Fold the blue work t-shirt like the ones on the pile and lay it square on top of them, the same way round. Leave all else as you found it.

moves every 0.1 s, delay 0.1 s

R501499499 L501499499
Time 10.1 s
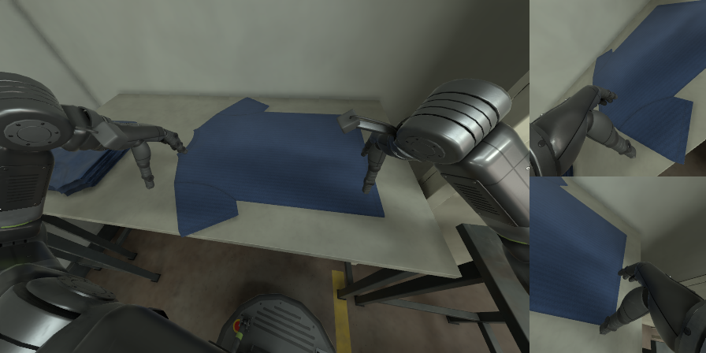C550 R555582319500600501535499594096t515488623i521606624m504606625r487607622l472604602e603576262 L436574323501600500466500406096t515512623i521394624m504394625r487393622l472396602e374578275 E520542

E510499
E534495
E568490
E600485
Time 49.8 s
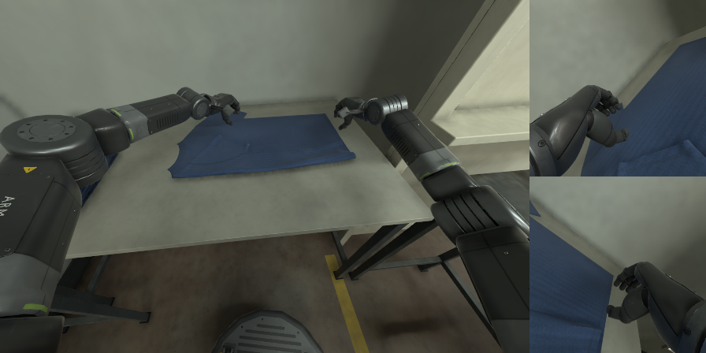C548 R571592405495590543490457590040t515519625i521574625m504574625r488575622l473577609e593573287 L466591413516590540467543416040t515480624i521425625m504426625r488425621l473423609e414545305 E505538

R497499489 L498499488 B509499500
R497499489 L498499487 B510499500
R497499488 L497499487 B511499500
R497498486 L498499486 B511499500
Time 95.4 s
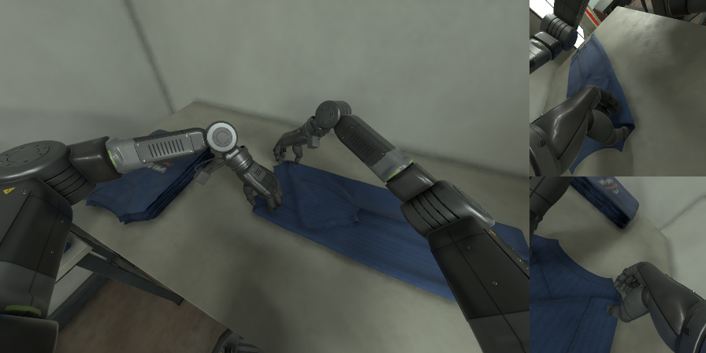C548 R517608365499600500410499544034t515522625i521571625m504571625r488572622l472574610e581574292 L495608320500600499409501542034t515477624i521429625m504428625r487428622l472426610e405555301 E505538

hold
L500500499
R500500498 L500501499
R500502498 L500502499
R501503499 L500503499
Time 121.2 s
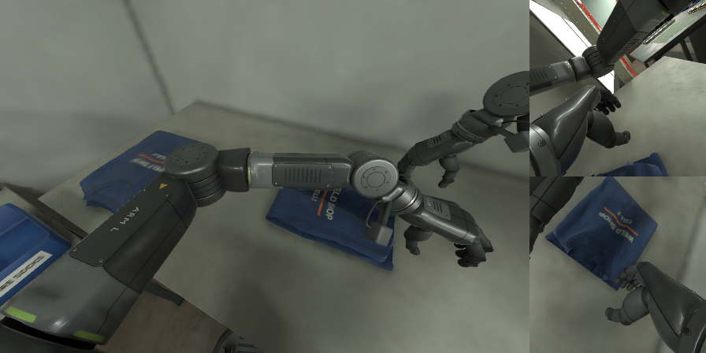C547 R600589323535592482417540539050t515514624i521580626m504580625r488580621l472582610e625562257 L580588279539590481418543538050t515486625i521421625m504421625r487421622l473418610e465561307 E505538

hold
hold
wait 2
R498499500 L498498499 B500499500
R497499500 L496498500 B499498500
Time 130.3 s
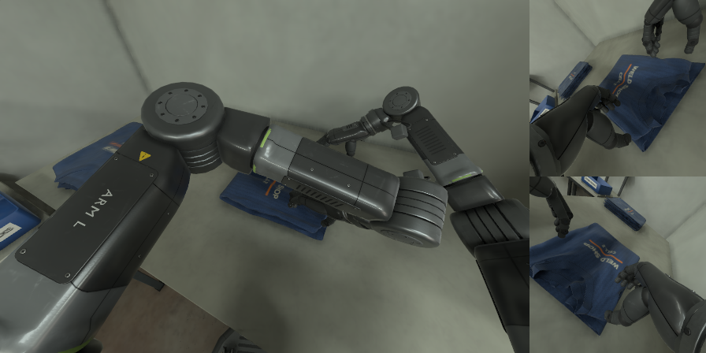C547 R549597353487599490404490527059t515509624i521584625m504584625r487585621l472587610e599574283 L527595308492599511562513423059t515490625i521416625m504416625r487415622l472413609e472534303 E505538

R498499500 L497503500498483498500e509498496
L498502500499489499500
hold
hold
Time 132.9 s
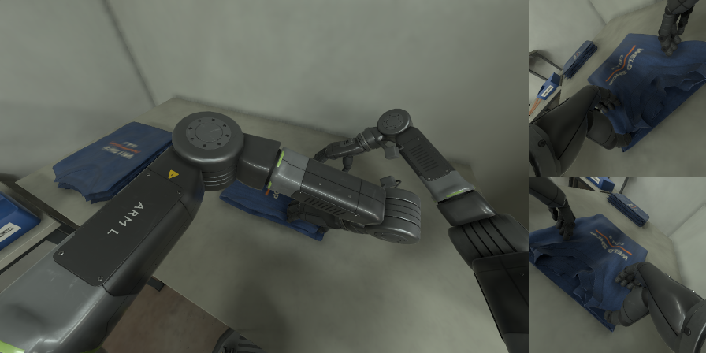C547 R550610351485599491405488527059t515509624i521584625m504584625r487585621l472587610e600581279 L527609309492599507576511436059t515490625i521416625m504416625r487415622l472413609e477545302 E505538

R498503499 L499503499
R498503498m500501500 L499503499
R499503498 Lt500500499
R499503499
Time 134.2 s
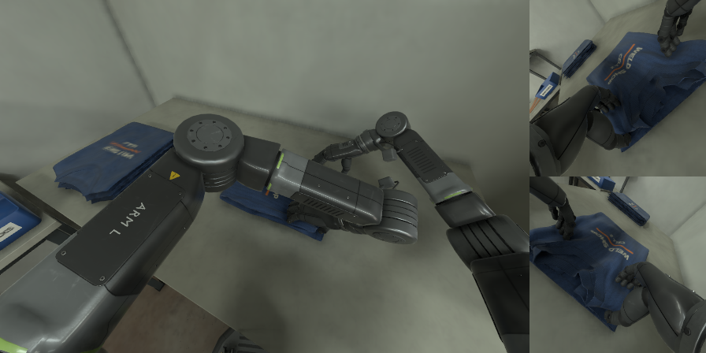C547 R550611351486599491404488527060t515509624i521584625m504584625r487585622l472587610e600582279 L527610309493599507577510436060t515491625i521416625m504416625r488415622l472413609e477545303 E505538

L499502499r499500500
Rr500499499
Lm499500501
hold
Ri501500500
hold
Rm500501500 Lt501500500
R498504499499500499500 L499503499499500500500r501500500
R498504499499500498500 L498503499499500499500m500500499
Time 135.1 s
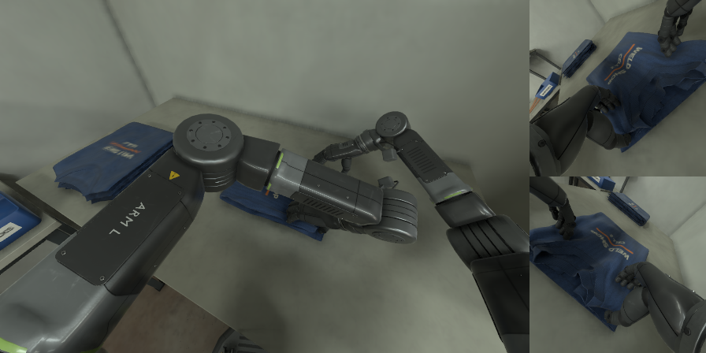C547 R550611351486599491404488527060t515509624i521584625m504584625r487584621l472587610e600582279 L527610309493599507577510436060t515491625i521416625m504416626r487415622l472413609e476545303 E505538

R498504499499500497500 L498502500498500498500
R498503499499499497500t500503501i500498500m500499500r500498501l500498500 Lt500498500i500502500m500502500r500502500l500502500
R498503499t500508500i500496500m500498500r500494500l500494500 L498502500499500499500t500492500i500504500m500503500r500506500l500506500
R498503499t501517499i500492500m500496500 L498502500t501482498i499509499m500505499
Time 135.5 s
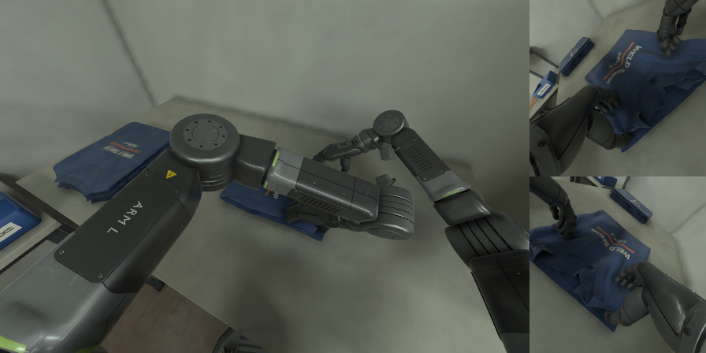C547 R549611351489599490404492526057t515511625i521583625m504583625r487583622l473584610e599581280 L527611309495600505577507436057t515489625i521417625m504417625r488417622l472416610e475545304 E505538

R497503499t502529494i499486498m500492499l500496499 L497502500t502469494i499516498m500509498r500505500l500505500
R497503499t502533491i499481497m500488499r500495500l500496500 L497502500t503468491i499519497m500512498r500506500l500505500
R498503499t501521494m500489499r500492500l500493500 L497502500t502481495m500511499r500508500l500508500
R498502499t500506499m500492500r500492500l500492500 L498501500t500496499i500508499m500507500r500508500l500508500
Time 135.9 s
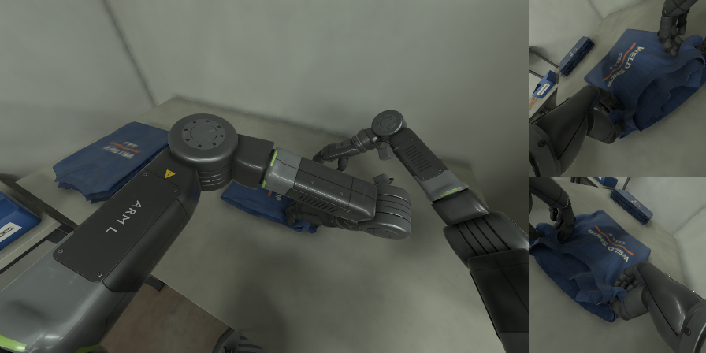C547 R548611351489599490404491526016t517541619i520569624m504575624r488577621l473579609e599581280 L526611310495600505577507436015t517459619i520432624m504427623r488424622l472422610e474546304 E505538

Rt499494502i500498500m500497500r500496500l500496500 L498501500t499506503i500501500m500502501r500504500l500503500
R498503500t498486504i501503501m500501501r500500501l500501500 L498501500t498514504i501496501m500498501r499500500l500499500
R498503500t498480505i501508502m500503502r500503500l500504500 L498501500t498520505i501492502m500496502r500496500l500495500
Ri501506502m500502502r500501500l500501500 L497502500i501494502m500497502r500498500l500498500
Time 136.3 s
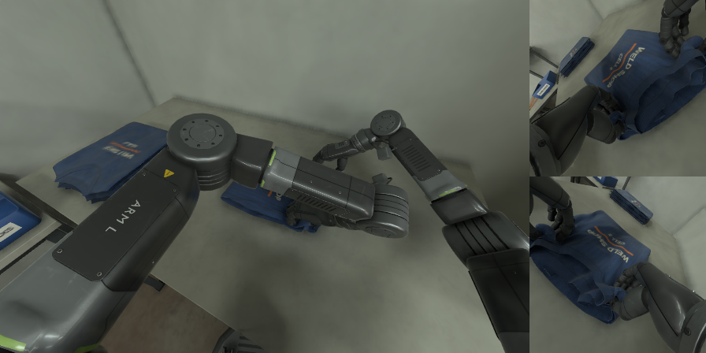C547 R548611352489599490404491526026t515529623i521568624m504571624r488573622l472575609e598581281 L526611310495600505577507436026t516471623i521431624m504429624r487428622l472426610e474546304 E505538

R497503499t499489502i500505502 L497502501t499512502i500495501
R496503500t500498500i500501501m500499501r500497500l500498500 L496502501t500503501i500499501m500501501r500502500l500502500
R496503500t500501500l500498500 L497502501t500495500i500501500r500506500l500506500
R497503500t500505500i500499500m500499501l500498500 L497502501t501487498i500504500m500501500
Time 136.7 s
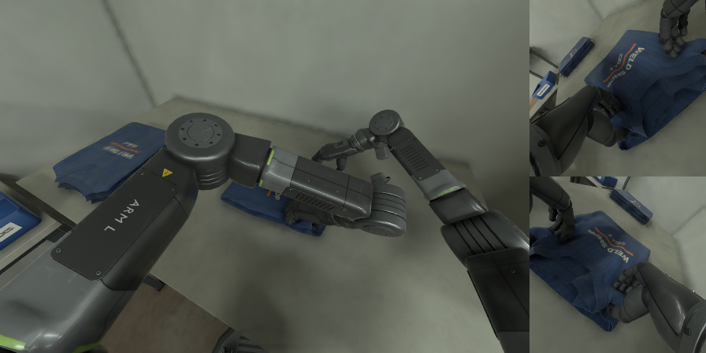C547 R547611352489599490404491526034t515520625i521569625m504570625r488572621l472574609e598581281 L525611311495600505577507436034t515479625i521430625m504429625r488428621l472426610e473545305 E505538

R497503500t500507499i500498500r500494500l500494500 L497503501t502477494i500508498m500504499r500504500l500505500
R497503500t501518495i500492498m500497499r500493500l500493500 L496502501t503471490i500514496m500507498r500503500l500503500
R497503500t503530490i500485496m500493498r500494500l500493500 L497502501t502476491i500513496m500507498r500503500l500503500
R497503499t504536484i499481493m500491497r500496500 L497502501t502484493i499512497m500506499r500503500l501503500
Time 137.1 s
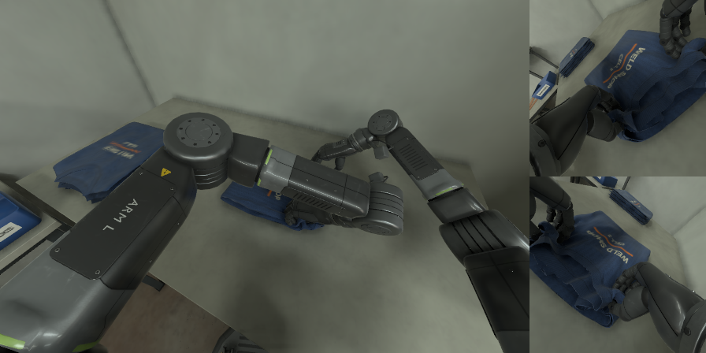C547 R546611352489599490404492526012t516536621i521561624m504566623r488566622l472567609e597581282 L524611312495600505577507436005t517456619i521437623m504435623r488435621l472432610e472545305 E505538

R497503499t503529486i499483494m500492498r500496500l500497500 Lm500505499r500503500l501504500
Ri499482493m500492498r500496500l500497500 L497502500t502483492i499514496m500506499r500503500
R498503500t503523488r500495500l500497500 L497502500m500506498r500503500l500503500
R498503500t503525487i500480493m500492498r500495500l500497500 L497502501t502480490i500516495m500507498r500503500l500502500
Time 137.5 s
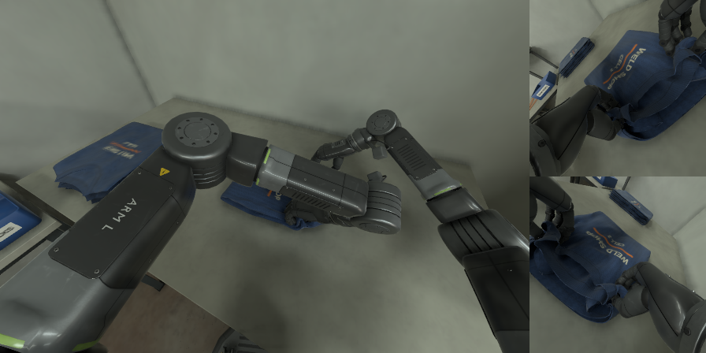C547 R545611352489599490404491526004t516542620i520561624m504562623r488563622l472563609e597581282 L524611312495600505577507436003t517456620i520438624m504437624r488438621l473436610e472545305 E505538

R497504500m500492498l500497500 L497502501t502478489i500517494m501507498l500502500
Rt504528485i499478492m500491497r500495499l500497500 L497502501t503474486i499520493m501509498r500502500l500502500
R497504500m500490497r500495499l500497500 L497502501t503472484i499521492m501509497r500502500l500502500
Rt503530483i497477490 L497502501t503471482i499523491m500510496r500502500
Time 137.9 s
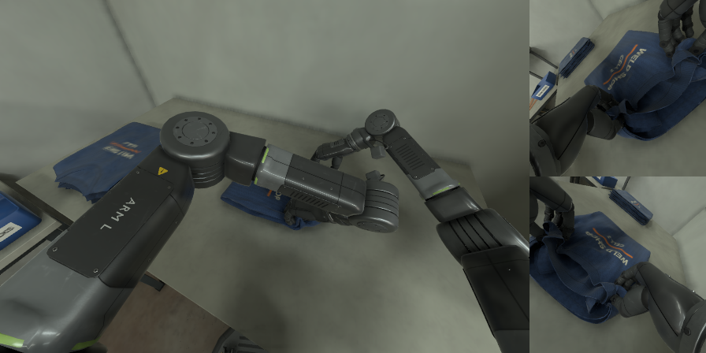C547 R544611353489599490404491526003t517542621i522560625m504560624r487558622l472559609e596581283 L523611313495600505577507436002t517456620i521438625m504439624r488441621l473439610e471545306 E505538

R497504500t504532481i498475489m501489496r500497500l501498500 L496503501t504469481i499524490m500510496r500503500l500502500
R497503500t503533480r500497500l501498500 Lm500511496
R497503500t503534480m501489496r500497500 L497502501t503468480l500502500
R497504500t504535479i498474488l500498500 L497502502i495524490
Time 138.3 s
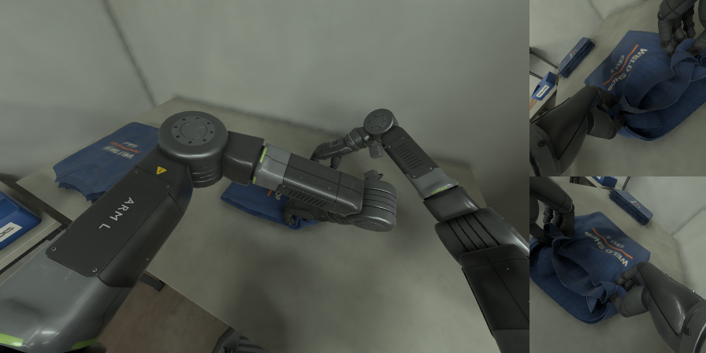C547 R544611353489599490404492526002t517542621i521559625m504559624r487555622l473557609e596581283 L523611313495600505577507436001t520456621i525439625m504440624r488443621l473441610e470545306 E505538

Rm500489495r500498500 Lm501511495r500501500
Ri499473488m500488495r500498500 Lt502467479i494525489r500502500l500501500
Rt504535479r500498500l500499500
R499503500i499472487r500498500 Lm500512495
Rt505536478i499472487r500497499l500499500 Lt502466479
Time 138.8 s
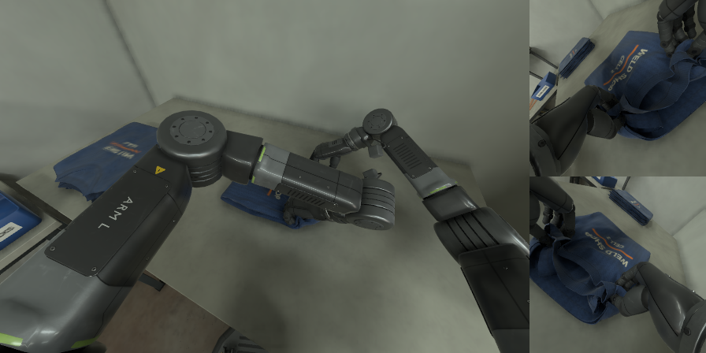C547 R543611353489599490404492526002t517542622i521559626m503558625r487554622l473555609e596581283 L522611314495600505577507436001t520456621i525439625m505440625r487444622l473443610e470545306 E505538

Rm502488495l500499500 Ll500501500
R499504499t504537478l500499500 Lr500501500
Rt504537477m501487494l500499500 Li494526489
Ri498471487
Lt502466478m500512494r500502500
Ri498471486l500499500 Lt502465478i495527488l500501500
Rt504538477i498471486r501497500 L498502499
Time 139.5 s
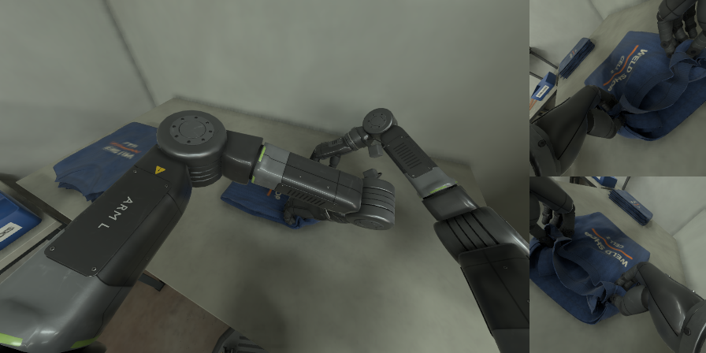C547 R543611353489599490404492526001t517542622i521559626m503558625r487553622l472553609e596581283 L522611314495600505577507436001t519456621i524439626m503441625r487445622l472444610e470545306 E505538

R498501499 L497499499m501512495
R497496500 L495494500e495502502
R496491501t504538476i498470486m501486494 L494489501m502513494e494500502
R495487501l500499500 L494486500i496528487l500501500e493498502
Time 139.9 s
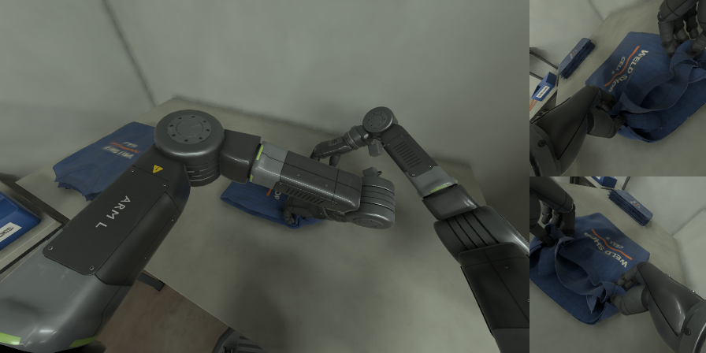C547 R543609353489599490404492526001t517542622i521559627m503557625r487552623l472552609e595580283 L521609314495600505577507436001t519455621i524438626m504441625r487446622l472444610e468545306 E505538

R494484501t505539476r500497499 L495484500t503465477e494493501
R494484501i498469485 L495484499e496490500
R495485502m503486493r500497499l500499500 L496485500e498488499
R495485502t504540475 L496485500e497488499
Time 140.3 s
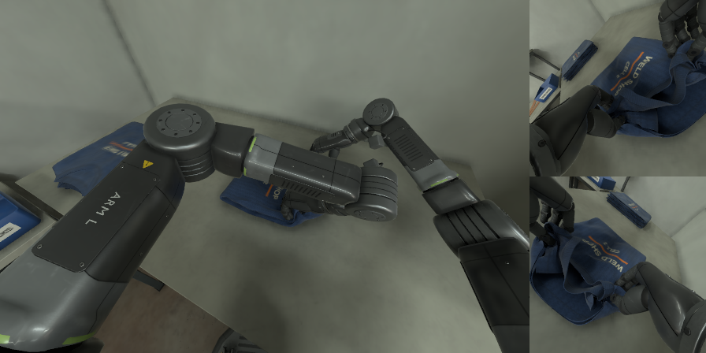C547 R541604354489599490404492526001t517542623i521559627m502557626r487551622l472551609e594578285 L520604314495600505577507436000t518455621i521438626m505441625r487446622l472445610e466543306 E505538

R495485502499501499500i498468485 L496485501e497488499
R495485502 L495484501e496487499
R495485502 L495485501e496488499
R495485501 L495485501e496489499
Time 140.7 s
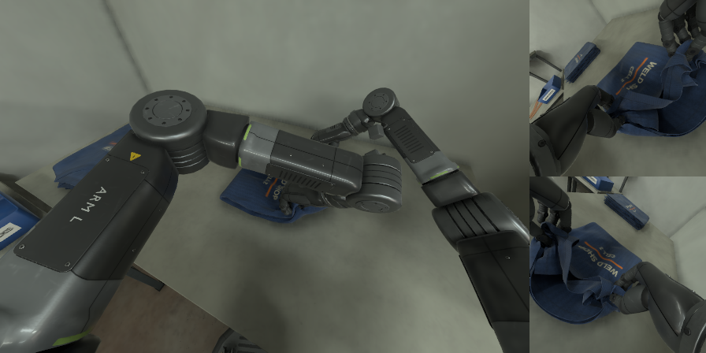C547 R539598355490599489404493527001t518542623i522559627m506557626r487550622l472551609e592574287 L518597314495600505577507436000t518455621i521438626m505441625r487446622l472445610e464536306 E505538

R495484501t504540474 L495485501e496490499
R496484501 L495485500e497488498
R495484501 L495485500e496488498
R495485502 L494485500500500501500e494488498
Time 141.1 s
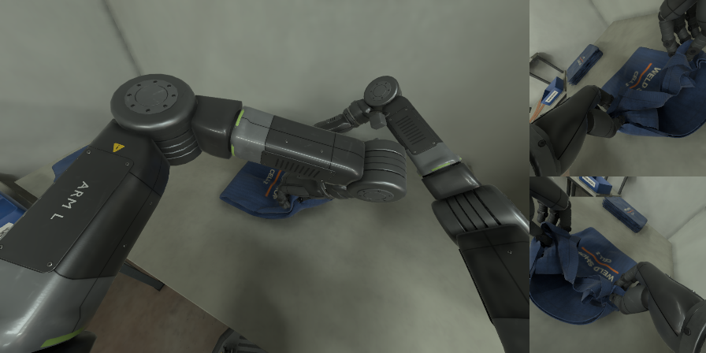C548 R538593355490599489404493527001t518542623i522559627m506557626r487550622l472551609e592571288 L517592315495600505577507436000t518455621i521438626m505441625r487446622l472445610e463533305 E505538

R495488501 L495487501e496490498
hold
hold
L499499499
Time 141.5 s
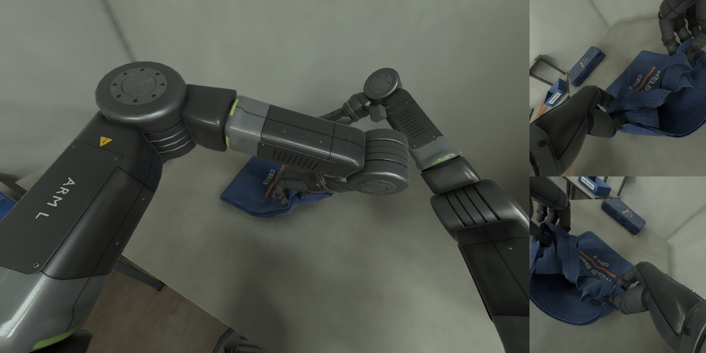C547 R537589356490599489404493527001t518542623i522559627m506557626r487550622l472551609e590569290 L516589315494600505577507436000t518455621i521438626m505441625r487446622l472445610e462529305 E505538

hold
hold
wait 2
R499500499
hold
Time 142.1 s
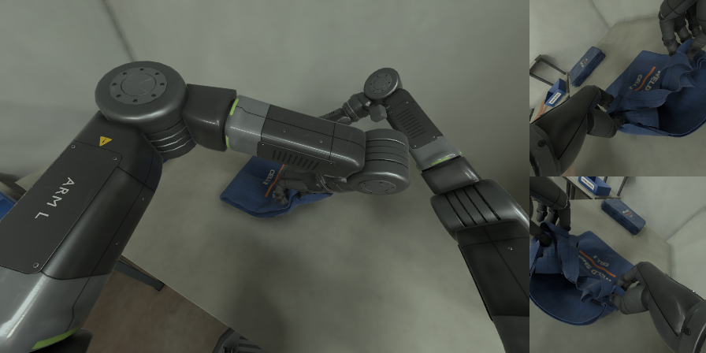C547 R537590356490599489404493527001t518542623i522559627m506557626r487550622l472551609e590569290 L516589315494600505577508436000t518455621i521438626m505441625r487446622l472445610e462529304 E505538

hold
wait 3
R498490501501500501500 L499492498
R496482503502500502500 L498485498501500500500e499487496
R493479504502500503500 L496481499502500501500e498482495
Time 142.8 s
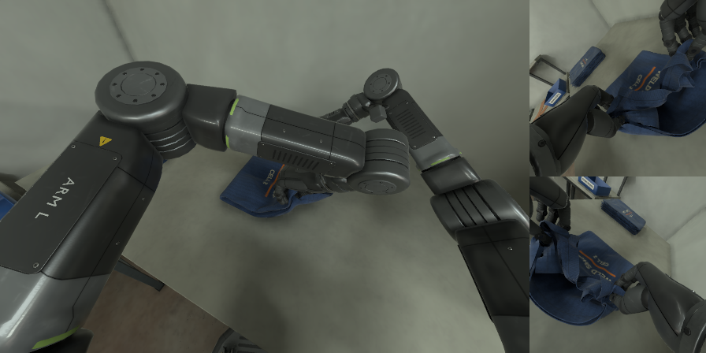C547 R537589356489599489404493527001t518542623i522559627m506557626r487550622l472551609e590569290 L516588315494600505577507436000t518455621i521438626m505441625r487446622l472445610e462529304 E505538

R492483503 L494482500e497482494
R493485502500500502500 L493485501501500501500e496485495
R493484502 L493485503501500501500
R494485502501500502500 L493486503501500501500
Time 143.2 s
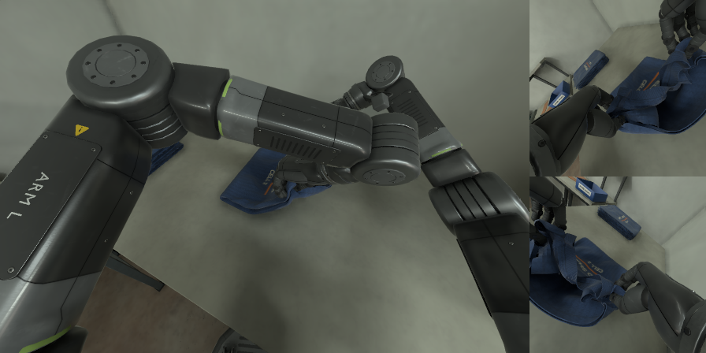C547 R534582358486599491404489527001t518542623i522559627m506557626r487550622l472551609e588566292 L514582316493600507576510436000t518455621i521438626m505441625r487446622l472445610e461522302 E505538

R493483502 L494484503501500501500e496489496
R493485502501500502500 L493484501502500501500e495485494
R493486502 L492485501502500502500e496486494
R493487502500500501500 L492486501e496489495
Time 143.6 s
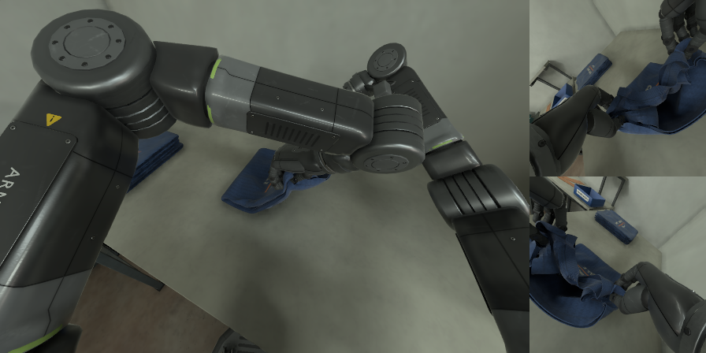C547 R532577359484598492405486527001t518542623i522559627m506557626r487550622l472551609e586563293 L512576317491599508576512436000t518455621i521438626m505441625r487446622l472445610e459517300 E505538

R493485502501500501500 L493486502501500502500e495489495
R493485501501500502500 L493485501e495489495
R494484501501500502500m499485492 L493485501501500501500e496488494
R494485501500500502500 L493485500501500501500e495490495
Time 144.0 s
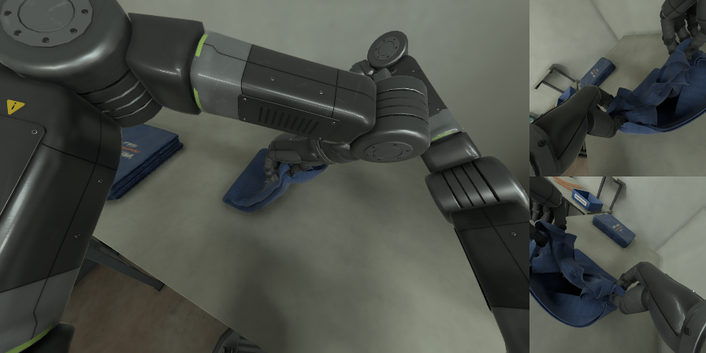C548 R530571360482598492405484527001t518542623i522559627m506557626r487550622l472551609e584560294 L509571318489599510576515436000t518455621i521438626m505441625r487446622l472445610e457512298 E505538

R493485501 L493485501501500502500e496489494
R492485502501500502500l500499500 L493485501501500502500e496488493
R492485502 L493485502e496486491
R493486502501500502500 L492486501502500501500e495486491
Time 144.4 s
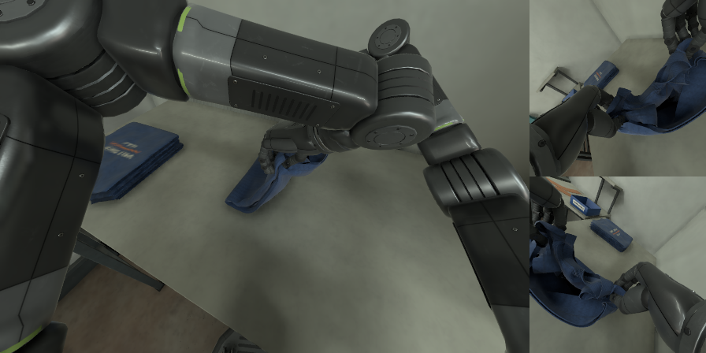C547 R527565362479597493405481526001t518542623i522559627m504557626r487550622l472550610e581556296 L507565319487598511575517437000t518455621i521438626m505441625r487446622l472445610e455506295 E505538

R493484502 L492485502e494485490
R493484502501501502500 L492485501502500501500e496486490
R493485501 L491485502501500501500e495487490
R495485501501503502500 L490486503501502502500e493485488
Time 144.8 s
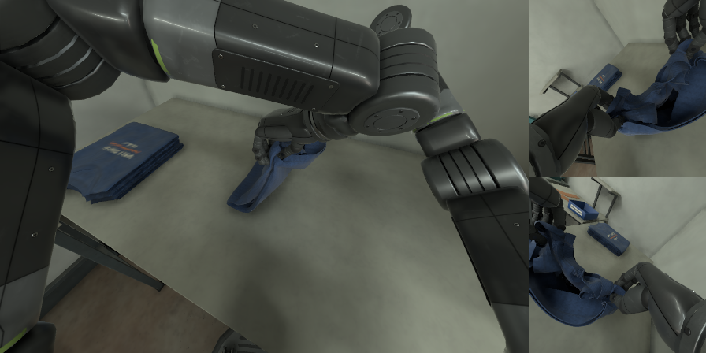C547 R525561363477597493406479526001t518542623i522559627m503557626r487550622l472550609e578553296 L504560320486598513575519437000t518455621i521438626m505441625r487446622l472445610e454502292 E505538

R496485500500504501500 L488485503501504502500e490482485
R497485499501506502500 L487486503501506502500e488481484
R497485498501507502500 L487485504502507501500e484486488
R499485498501509502500 L486486505502508501500e481491493
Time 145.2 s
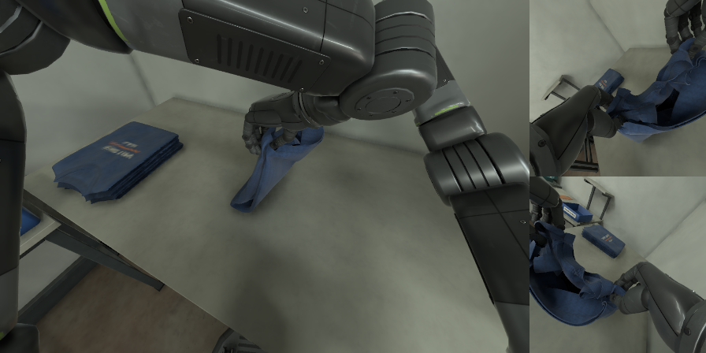C548 R523555363474597495408477531001t518542623i522559627m503557626r487550622l472550609e578550296 L500555321484598515572522434000t518455621i521438626m505441625r487446622l472445610e450495286 E505538

R499486498500509501500 L485486506501509501500
R499486497501510501500 L484486507501510501500
R499486496501511501500 L484486508502511501500
R500486495501512502500 L484486509502512501500
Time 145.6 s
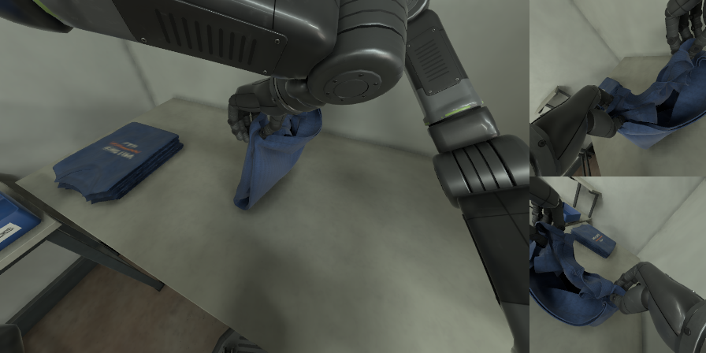C547 R523550363472596499413475542001t518542623i522559627m503557626r487550622l472550609e582551295 L495550325485597519563524426000t519455621i521438626m505441625r487446622l472445610e442492284 E505538

R500486494501513502500 L484486509502513501500
R500486494501513502500 L483486510502514501500
R499486494501514502500 L483486511502514501500
R498487494501514501500 L483487512502514501500
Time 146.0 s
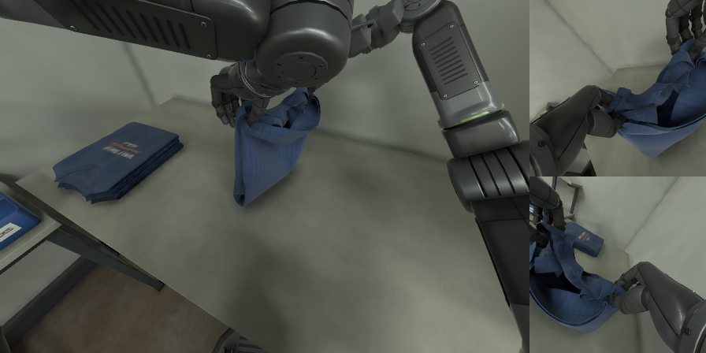C547 R523545362470595505422472556001t517542623i522559627m503557626r487550622l472550609e587551293 L489545329487596524548527417000t519455621i521438626m505441625r487446622l472445610e430492282 E505538

R498487494501515501500 L483487513502515500500e465511499
R498487493502515501500 L483487513502515500500
R498487492502516501500 L483487514502515500500
R497487492502516501500 L484486515502515501500
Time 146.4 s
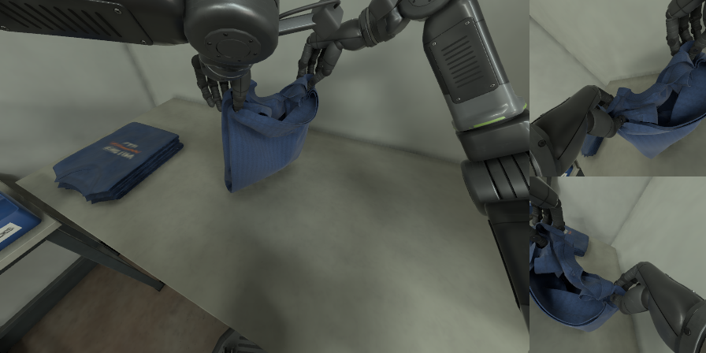C547 R523540360470595513435470570001t517542623i522559627m503557626r487550622l472550609e591551291 L483540335492596528531529409000t519455621i521438626m505441625r487446622l472445610e417495281 E505538

R496486492502516502500 L485486516502516500500r500501500
R495487492501516501500e504488497 L485487516502516500500
R495487492501516501500 L485488516502516500500
R494487491501516501500 L487489517502516500500
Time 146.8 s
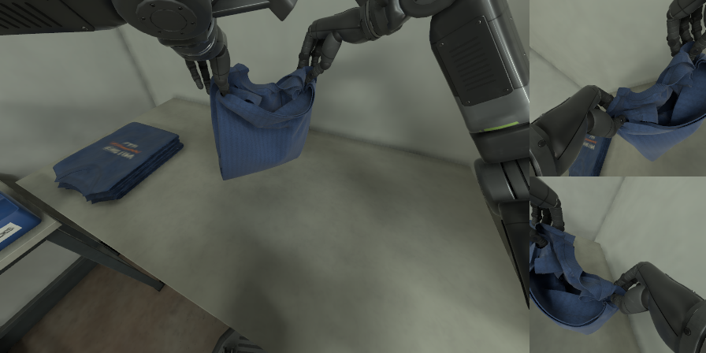C547 R522536358472594521452467581001t516542623i522559627m503558626r487550622l472550609e593548290 L477535341498595531511531406000t520454621i521438626m505442625r487447622l472445610e404501280 E505538

R493488491502516501500 L488489518502516500500
R492489491502516500500 L488489518502516499500
R492489492502516500500 L487489518502516499500
R491489492502515500500 L488489518503515499500
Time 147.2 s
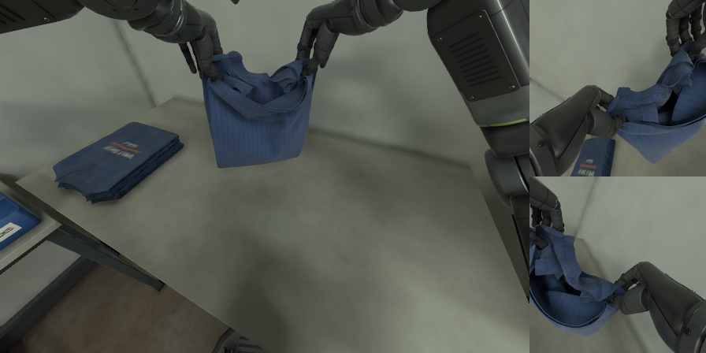C547 R520531355477593529471465589001t516542623i522559627m503558626r487550622l472550609e592543290 L472531349504594533490533406000t520454621i521438626m505442625r487447622l472445610e395508279 E505538

R491490493502515500500 L489490518503515499500e488513498
R490491494502514500500 L489490518502514499500
R489491495501514500500r501498499 L489491518502514499500
R488491496501513500500 L490491518502513499500
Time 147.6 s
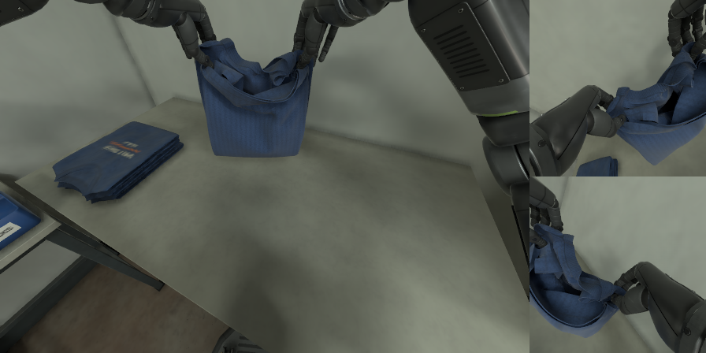C548 R516528353483592535490463592001t515542623i522559627m503558627r487550622l472550609e588537292 L468527356513593534472536411000t520454621i521438626m505442625r487447622l472445610e390513278 E505538

R487492497502513500500 L491492518503513499500
R487493498502513500500t507540475 L492493518502512499500t501466478m500512494
R487494499502512500500 L492494517502511499500
R487495500502510500500e481484501 L493495516502510499500i498530487
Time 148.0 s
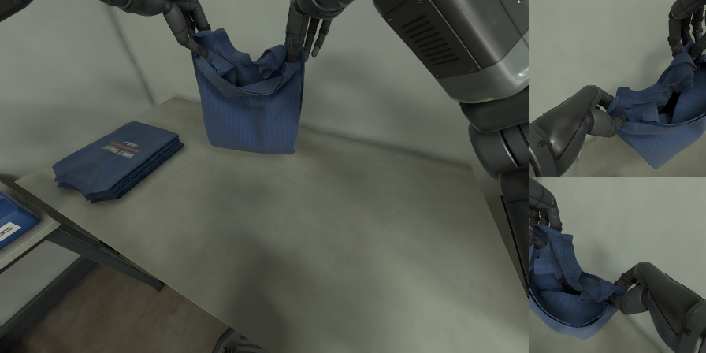C548 R511525352490591540506461592001t515542623i522559627m503559627r487551622l472550609e580531293 L465525364520592533457539418000t521454621i521437626m505442625r487447622l472445610e389518280 E505538

R487496501502509500500e481483500 L493496515502510499500
R487496501502509500500e482483499 L493496515502509499500
R488497502502508500500e482485498 L492497515502507499500t501466477m500513494r500501500l500501500
R489498504502507499500e482490500 L492498514502506499500
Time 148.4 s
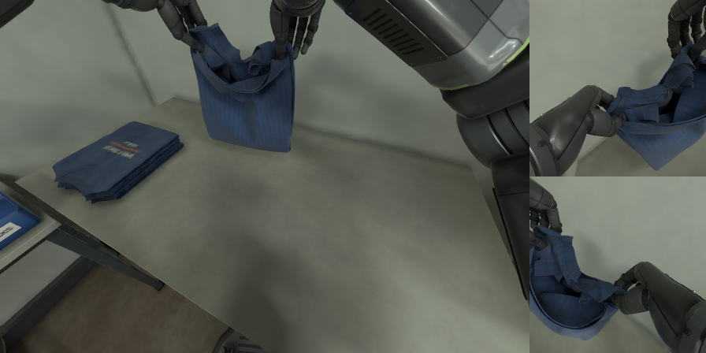C547 R506524353496590543520459589001t514542623i522559627m503559627r487551622l472550609e571524293 L461523371526591532446541427000t522454621i523438627m504442625r487447622l472445610e391522284 E505538

R490498505502505499500 L493498513502505499500t500465477
R493499504 L496499508
R498498501 Li497531486
L501498498
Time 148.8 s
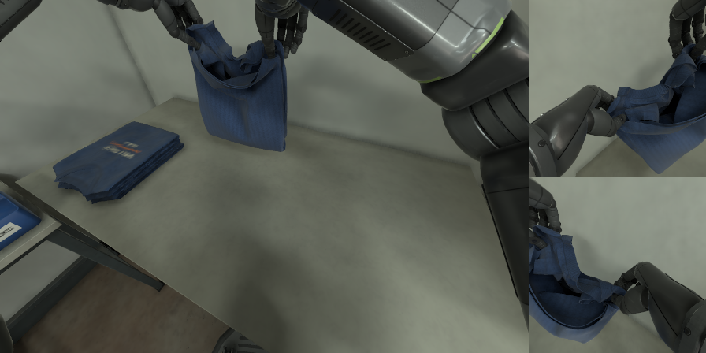C547 R502524356499589545524457587001t514542623i522559627m503559627r487551622l472550609e566523294 L459524376529590532443543430000t522454621i522437627m503443625r487448622l472446610e392524286 E505538

hold
hold
L501498499500501500500
hold
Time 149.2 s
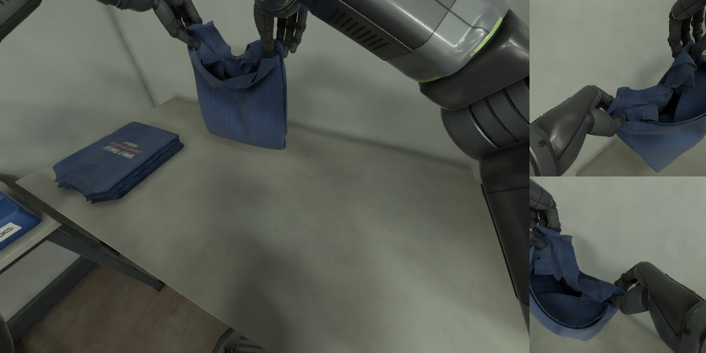C547 R502523356499589545524457587001t514542623i522559627m503559627r487551622l472550609e566523294 L459523376529590533443543430000t521454621i520437627m503443625r487448622l472446610e392524286 E505538

R502499499
R503499499
hold
hold
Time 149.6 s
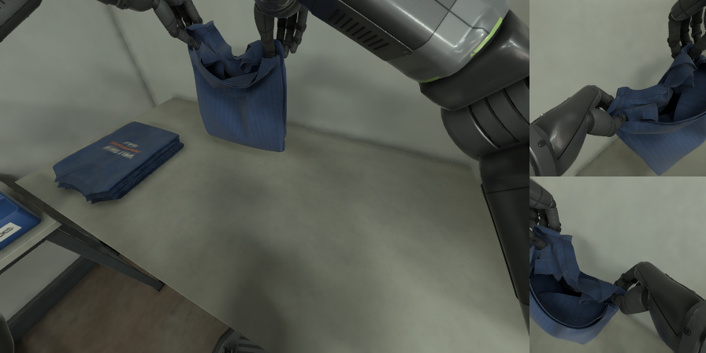C547 R502523356499589545524457587001t514542623i522559627m503559627r487551622l472550609e567523294 L459523376529590532442543431000t521454621i520437627m503443625r487448622l472446610e392524286 E505538

hold
hold
hold
hold
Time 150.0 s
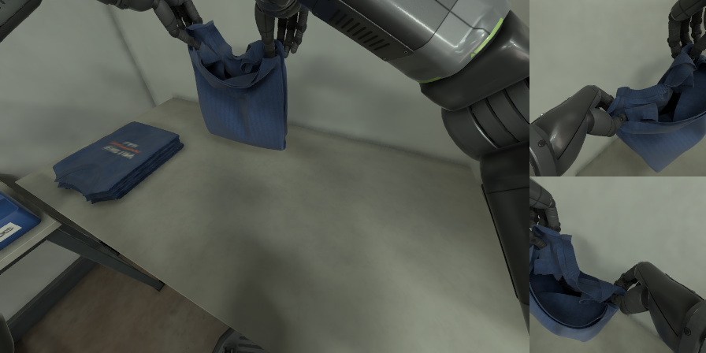C547 R502523356499589545524457587001t514542623i522559627m503559627r487551622l472550609e567523294 L459523376529590532442543431000t521454621i520437627m503443625r487448622l472446610e392524286 E505538

hold
hold
hold
hold
B500501500
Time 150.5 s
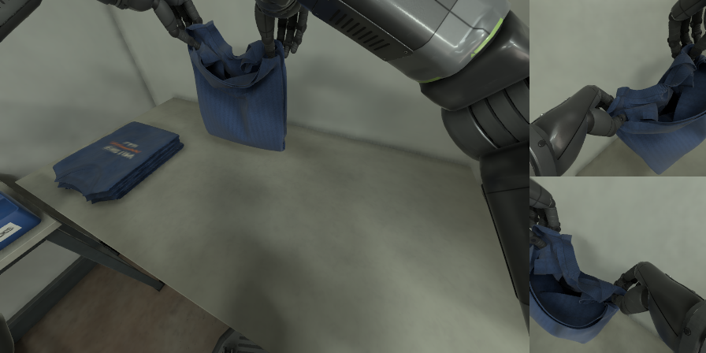C547 R502524356499589545524457587001t514542623i522559627m503559627r487551622l472550609e567523294 L459523376529590532442543431000t521454621i520437627m503443625r487448622l472446610e392524286 E505538

B501506500
B502514500
B503522500
B504529500
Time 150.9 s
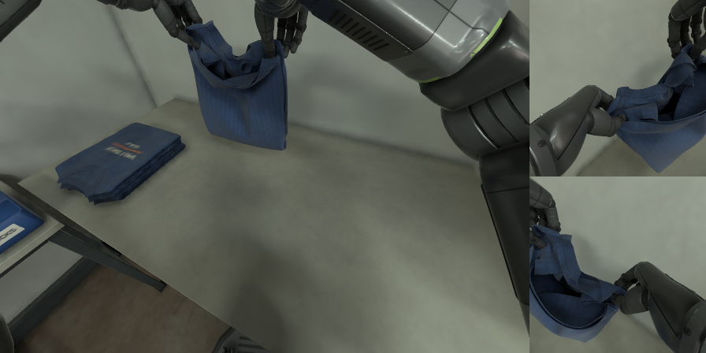C547 R502523356499589545524457587001t514542623i522559627m503559627r487551622l472550609e566523294 L458523376529590532442543431000t521454621i520437627m503443625r487448622l472446610e392524286 E505538

B505536501
R498499499500501500500 B506542501
B507548501
B507553500
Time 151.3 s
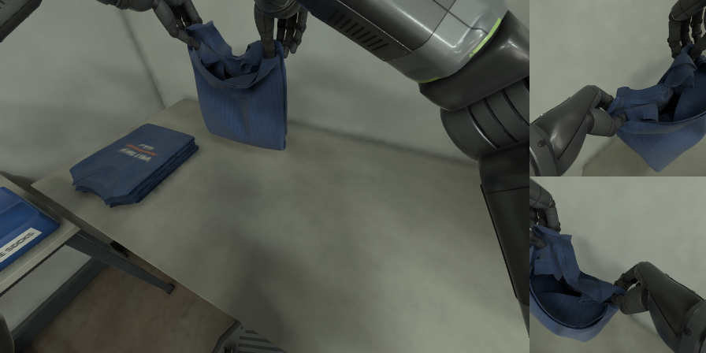C547 R502524356499589545525457587001t514542623i522559627m503559627r487551622l472550609e568523293 L458523376529590532442543431000t521454621i520437627m503443625r487448622l472446610e394524286 E505538

L499499499 B508557500
B508560501
B509564501
B509565501
